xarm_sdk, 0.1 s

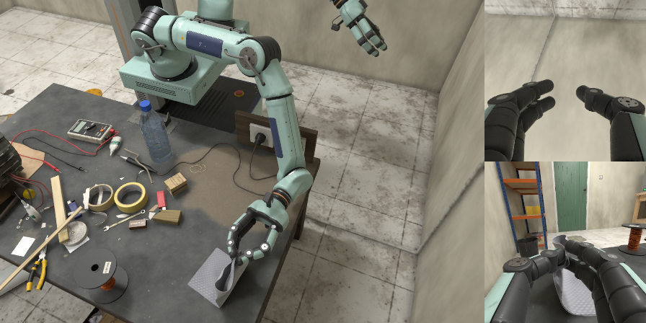R 575 -725 502, -19 -98 -3, -98 19 -11, 0, tips 0 -10 177, 15 8 178, -15 7 179. L 737 52 673, 78 -24 -58, 8 96 -28, 34, tips 0 29 177, 15 -27 178, -15 -28 178. Camera 776 -1068 1305, -30 59 -75, 91 41 -4
right.set_servo_cartesian([575.4, -725.4, 502.0, -105.3, -83.6, -175.5])
right.set_gripper_position(0)
right.move_thumb(0.0, -10.2, 177.1)
right.move_index(15.2, 8.0, 178.4)
right.move_middle(-15.2, 6.8, 178.7)
left.set_servo_cartesian([736.6, 51.8, 672.8, -154.2, 50.2, -164.7])
left.set_gripper_position(190)
left.move_thumb(0.0, 28.9, 176.7)
left.move_index(15.2, -27.5, 177.9)
left.move_middle(-15.2, -27.8, 177.7)

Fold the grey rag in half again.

right.set_servo_cartesian([575.4, -725.4, 502.0, -105.4, -83.6, -175.5])
right.move_thumb(0.0, 5.2, 169.9)
right.move_index(15.2, -4.3, 173.2)
right.move_middle(-15.2, -5.4, 173.4)
left.set_servo_cartesian([736.6, 51.8, 672.7, -154.3, 50.2, -164.7])
left.move_thumb(0.0, 29.7, 176.7)
left.move_index(15.2, -28.0, 177.7)
left.move_middle(-15.2, -28.1, 177.8)
